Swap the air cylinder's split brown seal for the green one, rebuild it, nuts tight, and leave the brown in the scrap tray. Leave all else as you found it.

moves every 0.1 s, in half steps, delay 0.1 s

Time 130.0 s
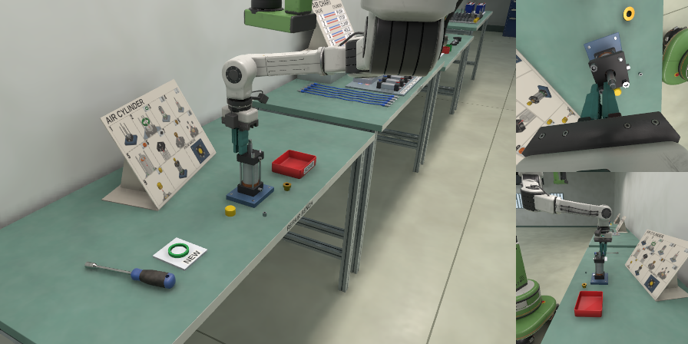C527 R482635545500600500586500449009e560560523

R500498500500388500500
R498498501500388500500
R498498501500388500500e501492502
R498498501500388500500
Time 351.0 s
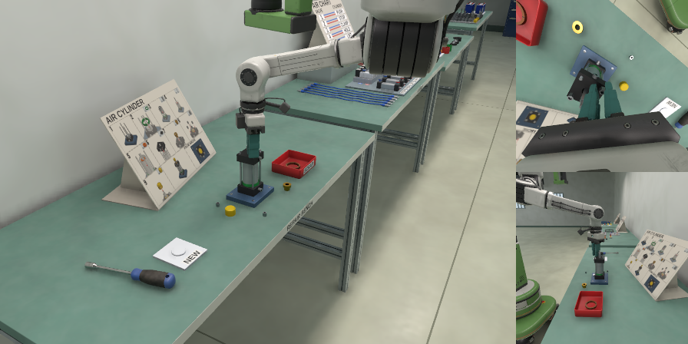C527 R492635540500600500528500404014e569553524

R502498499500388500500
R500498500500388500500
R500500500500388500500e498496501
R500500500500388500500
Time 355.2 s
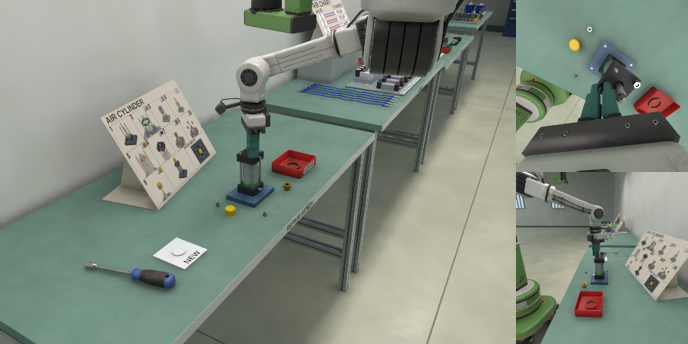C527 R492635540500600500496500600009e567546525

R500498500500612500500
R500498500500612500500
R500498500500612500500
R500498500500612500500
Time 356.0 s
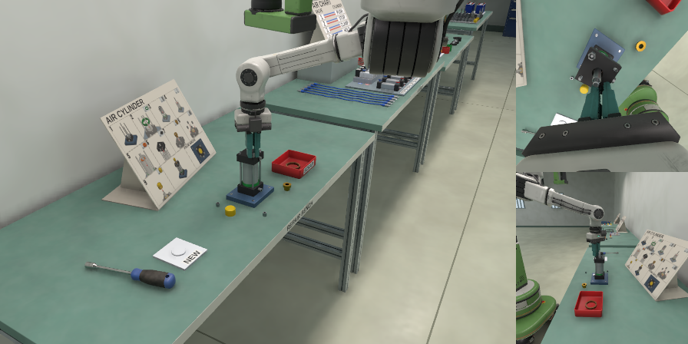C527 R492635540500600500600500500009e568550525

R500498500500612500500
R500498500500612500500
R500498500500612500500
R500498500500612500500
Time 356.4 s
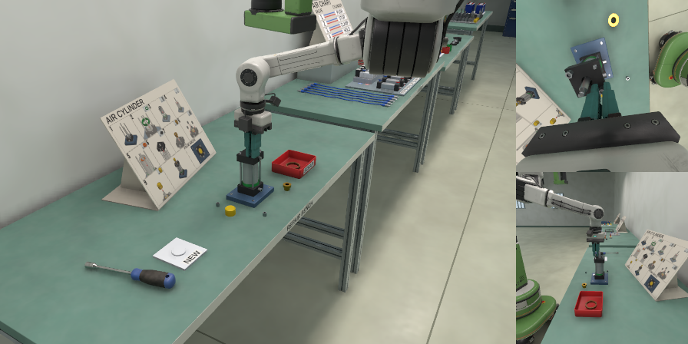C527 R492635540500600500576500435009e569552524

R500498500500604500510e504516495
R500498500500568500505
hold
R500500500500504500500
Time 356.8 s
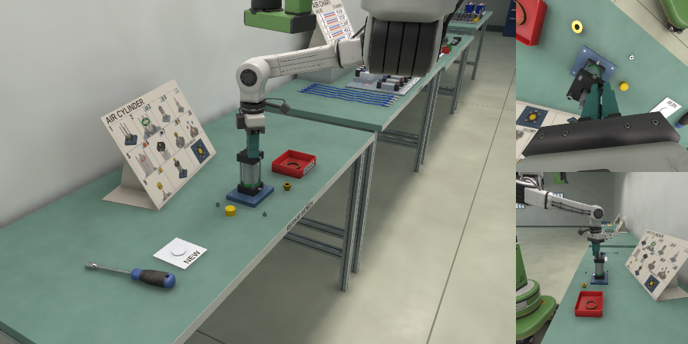C527 R491635540500600500518500402012e569554523

R502500499500492500500
R502500499500454500500
R500498500500414500500
R499500498500394500500
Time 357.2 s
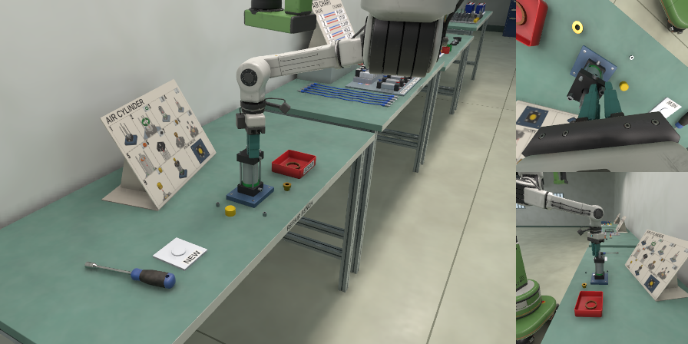C527 R492635540500600500528500404014e570554524

R499500498500390500500
R500500500500388500500
R500498500500388500500
R502500499500388500500
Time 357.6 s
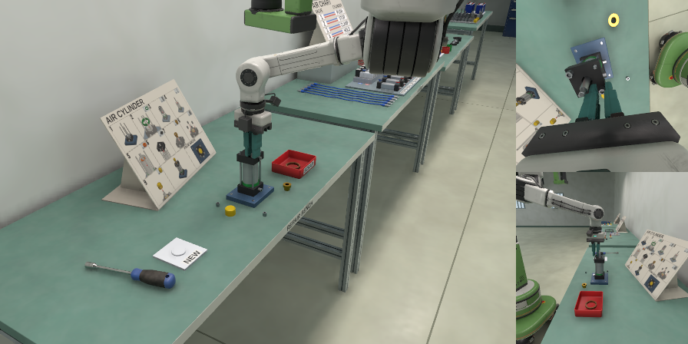C527 R491635540500600500592500461014e568550524

R502500499500388500500
R500498500500388500500
R500498500500388500500
R500500500500388500500
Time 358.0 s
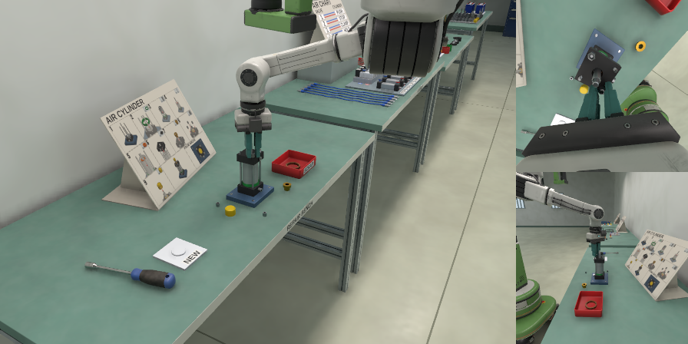C527 R492635540500600500595500530014e568549525

R500500500500388500500
R500498500500388500500e500498500
R500498500500388500500
R500500500500388500500
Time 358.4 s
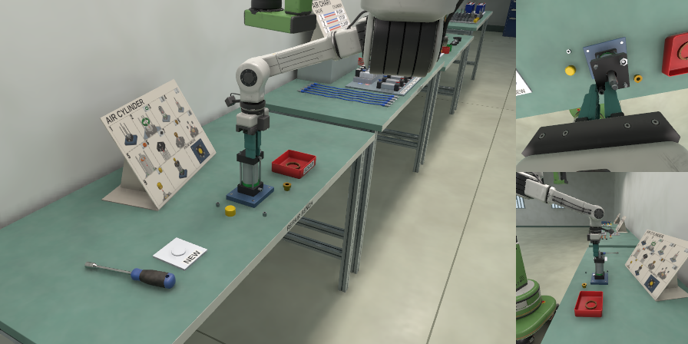C527 R492635540500600500544500590014e567547525

R500500500500388500500
R500498500500388500500
R500498500500388500500
R499500498500388500500
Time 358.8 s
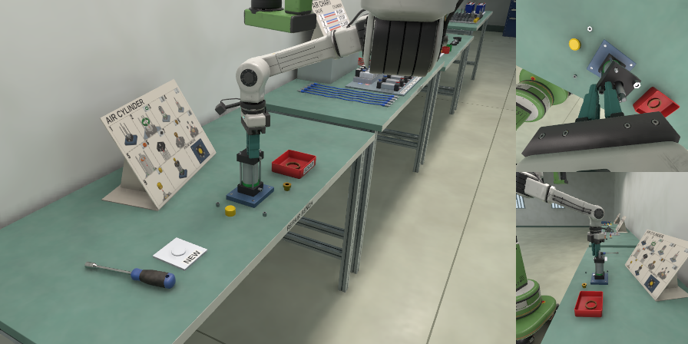C527 R492635540500600500457500590014e567545526

R499500498500388500500
R502500499500390500500
R502498499500390500500
R500498500500388500500e500502500
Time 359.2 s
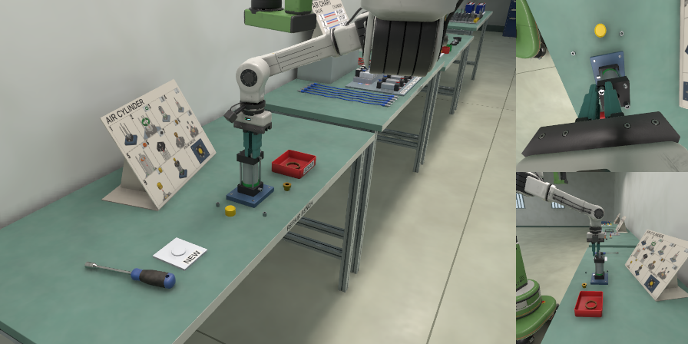C527 R491635540500600500409500541014e566544526

R500498500500388500486
R500500500499388498500
R500500500499396498500
R500500500500432500500
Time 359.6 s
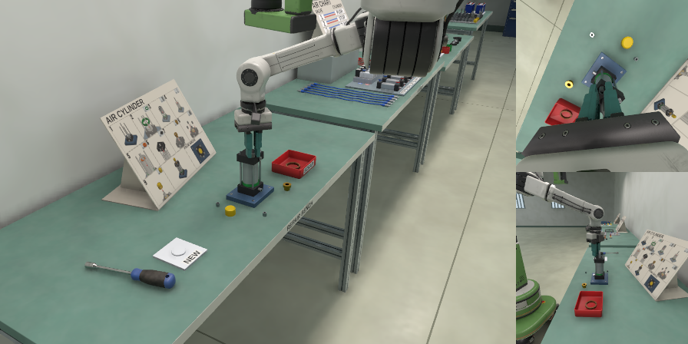C527 R492635540500600500407500462014e566544526

hold
hold
hold
hold
hold
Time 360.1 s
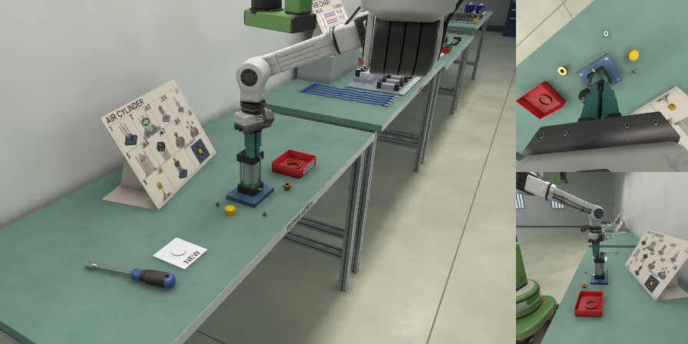C527 R492635540500600500422500437009e566544526

R500500500500544500500
R500500500500590500500
R500500500500612500500
R500500500500612500500
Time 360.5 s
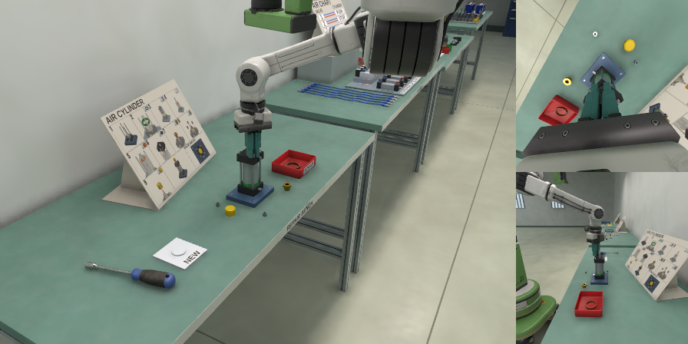C527 R492635540500600500404500473009e566544526

R500500500500612500500e504512498
R500500500500614500500
R500500500500614500500
R500500500501614502500
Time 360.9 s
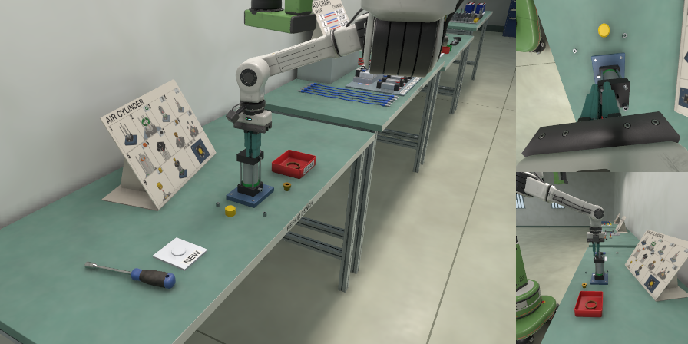C527 R492635540500600500414500552009e567545526

R500500500501614502500
R500500500500612500500
R500500500500612500500
R500500500500614500500
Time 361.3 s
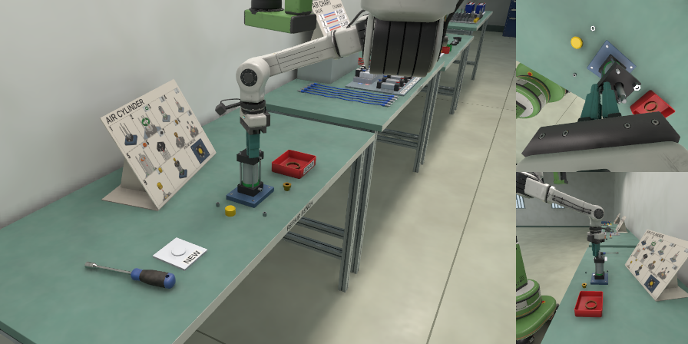C527 R492635540500600500478500598009e567546525

R500500500500614500500
R500500500500614500500
R500500500500614500500
R500500500500614500500e505514497
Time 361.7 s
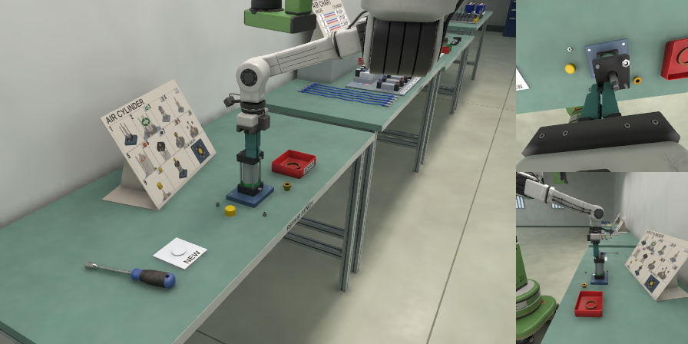C527 R492635540500600500557500582009e567547525

R500500500500612500500
R500500500500612500500
R500500500500614500500
R500500500500614500500
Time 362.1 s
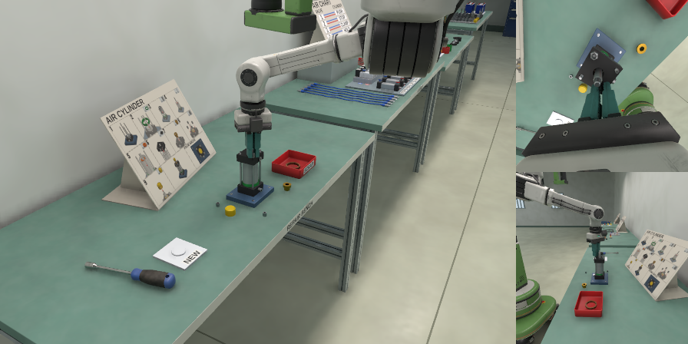C527 R492635540500600500599500516009e568549525

R500500500500614500500
R500500500500614500500
R500500500500614500500
R500500500500606500500e504516495
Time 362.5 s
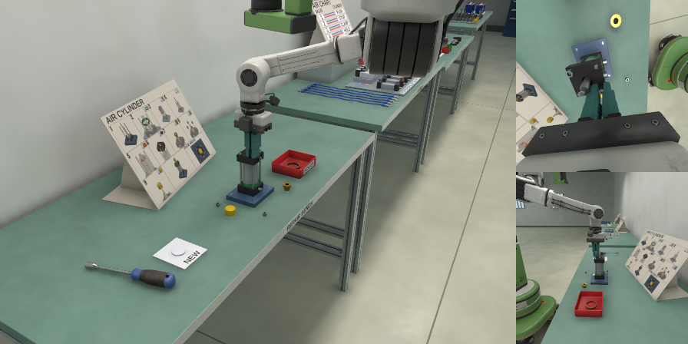C527 R492635540500600500572500431009e569551524

R500500500500568500500
R500500500500528500500
hold
hold
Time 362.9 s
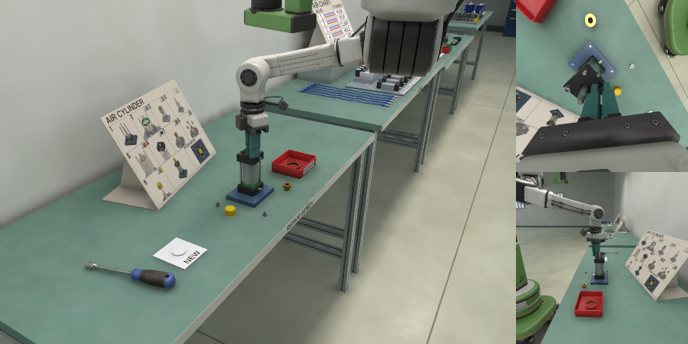C527 R492635540500600500548500413009e569553524

R500500500500500500510
R500500500500500500505
hold
hold
hold
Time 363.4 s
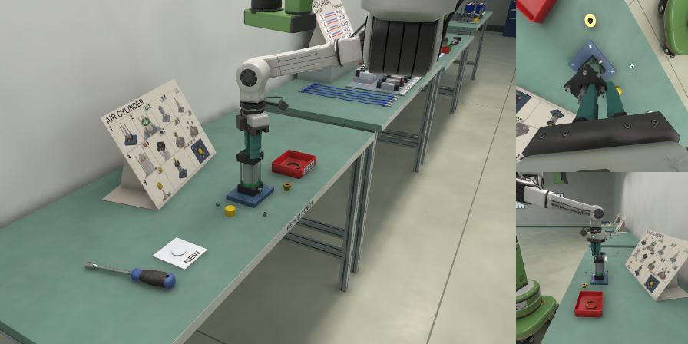C527 R492635540500600500548500412019e569553524

hold
hold
hold
R502478499
R500454500
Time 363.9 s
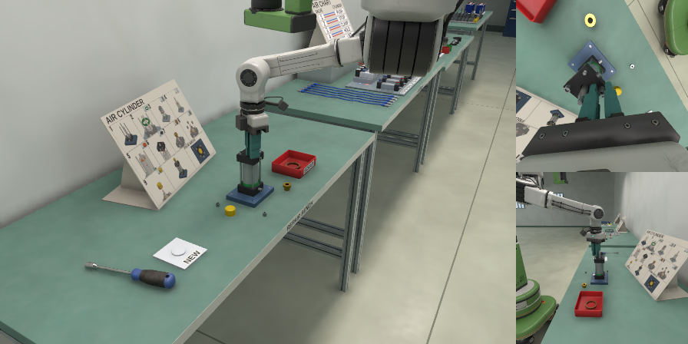C527 R492635540500600500548500412014e569553524

R500422500500498500500
R496410497500490500505
R488432495500464500500
R477472492500438500500
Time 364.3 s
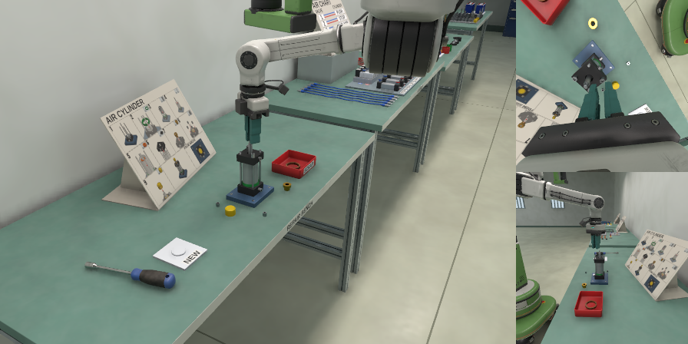C527 R491621540500600500551500414014e571545525

R472514490500422500500
R471540488500414500500
R471556488500410500500
R468560487500410500500
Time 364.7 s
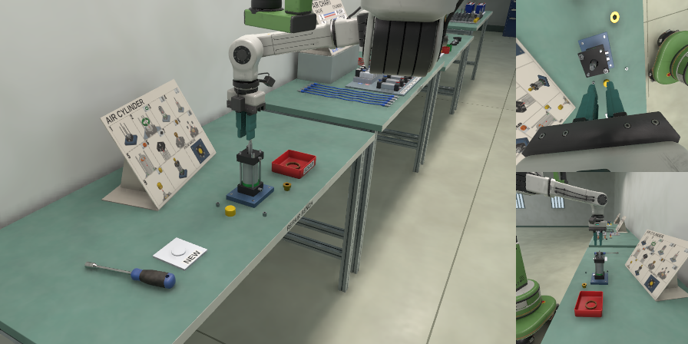C527 R485623538500600500591500458019e564546526

R469560489500410500500
R469560489500410500500
R471560488500410500500
R471560488501410502500
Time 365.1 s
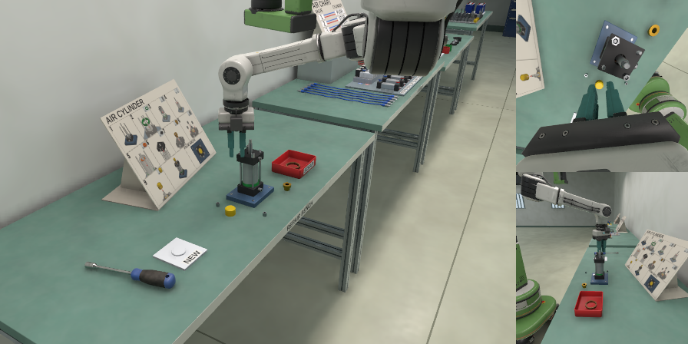C527 R479636535500600499598500521019e555552525

R469560489501410502500
R469560489501410502500
R468560487502410499500
R471558488500412500500
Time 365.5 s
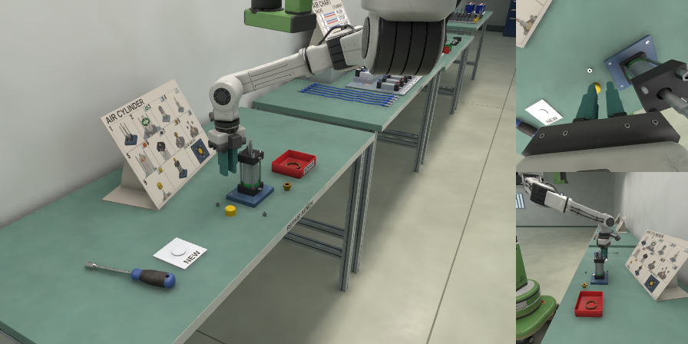C527 R473649533500600500565500576019e547558524

R472554490500418500500
R476548490501428502500
R482536492501448502500
R491524496500468500500
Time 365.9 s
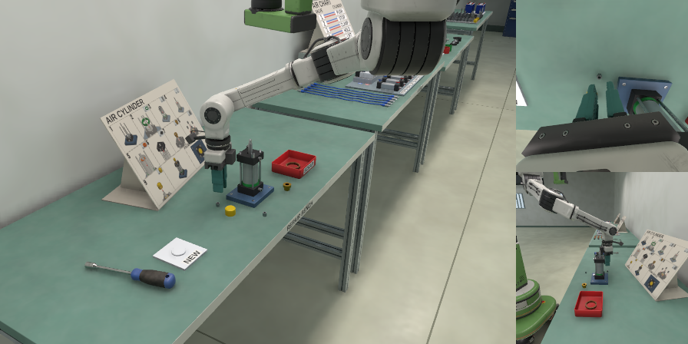C527 R467660531500600500515500599019e539564521

R496510500500484500500
hold
hold
hold
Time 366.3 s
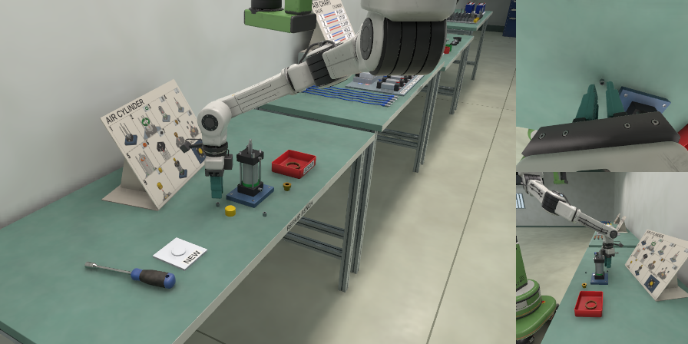C527 R466662531500600500504500600019e538565521

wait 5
R500518500
R500536500500502500500
R502544499
R502536499
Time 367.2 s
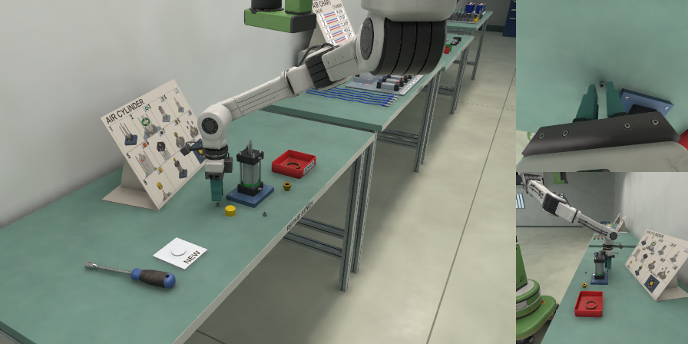C527 R466667531500600500505500600019e537568519

R500520500
hold
hold
R500498500500500500481
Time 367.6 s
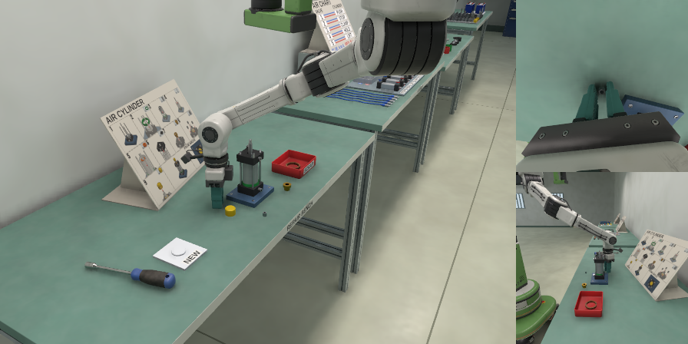C527 R466671531500600500505500600019e536570518

hold
hold
hold
hold
hold
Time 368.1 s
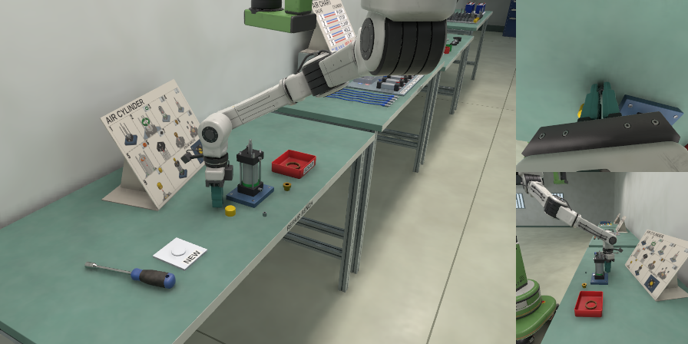C527 R466671531500600500505500600009e536570518

hold
hold
R500480500
R502458499500498500500
R505428504500484500500e528462519
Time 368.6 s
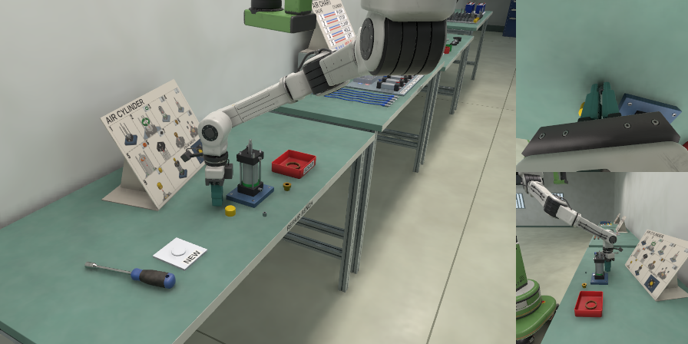C527 R466668531500600500505500600009e536569519

R511410508500468500500e533450523
R516406514500446500500
R521414518500428500500
R525424521499418498500
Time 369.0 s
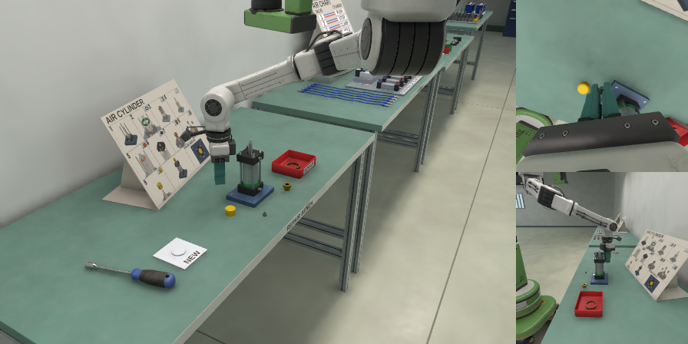C527 R469650533500600500476499597009e543559523

R525430521499416498500
R525434521499416498500
R525434521500416500500
R525434521500414500500
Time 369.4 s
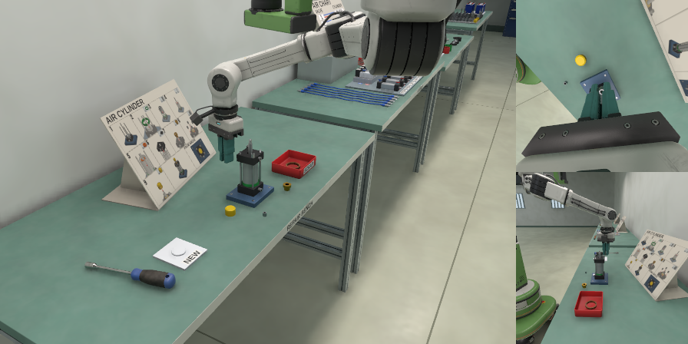C527 R474636537500600500425500566009e549548526

R526434523500414500500
R523434522499416498500
R525440521499416498500
R522460520499422498500
